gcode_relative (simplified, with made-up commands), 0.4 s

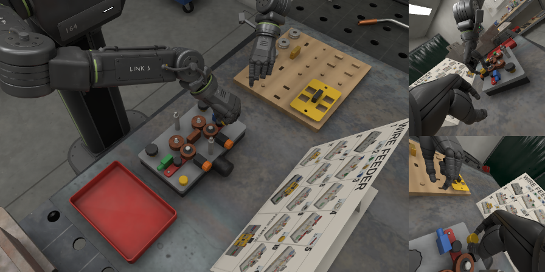R 567 68 104, -1 -1 -100, 84 54 -1, 7, tips 13 26 104, 13 55 105, 5 37 52, -8 36 47, -18 35 43. L 530 214 111, 15 -25 -96, -48 83 -29, 13, tips 12 -22 105, 13 -57 105, 6 -37 62, -8 -34 56, -18 -33 50. Base. Camera 905 -339 778, -41 40 -82, 70 71 0

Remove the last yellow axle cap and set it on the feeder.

T1 G91 G1 X11.1 Y18.9 Z-5.4 A0.1 B-0.2 C12.7 S0.0
T1 M100 (index) -0.4 0.9 0.9
T2 G91 G1 X-7.0 Y63.3 Z-1.1 A3.6 B2.8 C15.8 S12.4
